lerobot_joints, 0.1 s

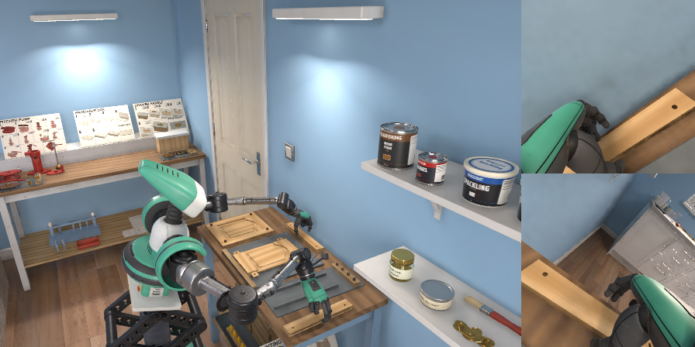R joints 99 68 -82 103 54 -107 112, 539 -419 33, 0 0 -100, 13 -99 0, 66, tips 15 6 124, 24 87 125, 6 87 125, -10 40 66, -21 39 60. L joints 97 22 -73 63 49 -70 47, 750 120 42, 1 0 -100, -99 -10 -1, 36, tips 15 -12 124, 15 -82 126, 6 -44 75, -10 -40 66, -22 -39 59. Torso joints 134. Base. Camera -81 -1460 1089, 33 86 -38, 93 -37 -2
{"right_j1.pos": 98.5, "right_j2.pos": 67.9, "right_j3.pos": -82.5, "right_j4.pos": 103.0, "right_j5.pos": 53.6, "right_j6.pos": -107.1, "right_j7.pos": 112.2, "right_grip.pos": 69, "right_thumb_x.pos": 15.0, "right_thumb_y.pos": 6.3, "right_thumb_z.pos": 124.4, "right_index_x.pos": 23.6, "right_index_y.pos": 87.2, "right_index_z.pos": 125.5, "right_middle_x.pos": 6.2, "right_middle_y.pos": 87.2, "right_middle_z.pos": 125.3, "right_ring_x.pos": -10.2, "right_ring_y.pos": 40.5, "right_ring_z.pos": 66.2, "right_little_x.pos": -21.4, "right_little_y.pos": 39.3, "right_little_z.pos": 59.7, "left_j1.pos": 96.7, "left_j2.pos": 22.0, "left_j3.pos": -73.4, "left_j4.pos": 62.5, "left_j5.pos": 49.4, "left_j6.pos": -70.4, "left_j7.pos": 47.2, "left_grip.pos": 38, "left_thumb_x.pos": 15.5, "left_thumb_y.pos": -11.7, "left_thumb_z.pos": 124.2, "left_index_x.pos": 15.1, "left_index_y.pos": -82.2, "left_index_z.pos": 125.5, "left_middle_x.pos": 5.9, "left_middle_y.pos": -43.6, "left_middle_z.pos": 74.6, "left_ring_x.pos": -9.8, "left_ring_y.pos": -40.4, "left_ring_z.pos": 66.4, "left_little_x.pos": -21.7, "left_little_y.pos": -39.4, "left_little_z.pos": 59.3, "t1.pos": 134.0, "forward.pos": 0.0, "left.pos": 0.0, "turn_left.pos": 0.0}

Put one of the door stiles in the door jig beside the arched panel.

{"right_j1.pos": 98.1, "right_j2.pos": 67.9, "right_j3.pos": -82.6, "right_j4.pos": 102.9, "right_j5.pos": 53.3, "right_j6.pos": -106.7, "right_j7.pos": 112.4, "right_grip.pos": 69, "right_thumb_x.pos": 15.2, "right_thumb_y.pos": 5.9, "right_thumb_z.pos": 124.4, "right_index_x.pos": 23.6, "right_index_y.pos": 87.4, "right_index_z.pos": 125.5, "right_middle_x.pos": 6.2, "right_middle_y.pos": 87.0, "right_middle_z.pos": 125.3, "right_ring_x.pos": -10.2, "right_ring_y.pos": 40.4, "right_ring_z.pos": 65.8, "right_little_x.pos": -21.2, "right_little_y.pos": 39.3, "right_little_z.pos": 59.8, "left_j1.pos": 96.3, "left_j2.pos": 21.8, "left_j3.pos": -73.5, "left_j4.pos": 62.0, "left_j5.pos": 49.0, "left_j6.pos": -69.7, "left_j7.pos": 47.3, "left_grip.pos": 37, "left_thumb_x.pos": 15.5, "left_thumb_y.pos": -11.6, "left_thumb_z.pos": 124.2, "left_index_x.pos": 15.1, "left_index_y.pos": -82.5, "left_index_z.pos": 125.5, "left_middle_x.pos": 5.9, "left_middle_y.pos": -42.9, "left_middle_z.pos": 74.1, "left_ring_x.pos": -9.9, "left_ring_y.pos": -40.4, "left_ring_z.pos": 66.6, "left_little_x.pos": -21.5, "left_little_y.pos": -39.4, "left_little_z.pos": 59.3, "t1.pos": 134.0, "forward.pos": 0.0, "left.pos": 0.0, "turn_left.pos": 0.0}
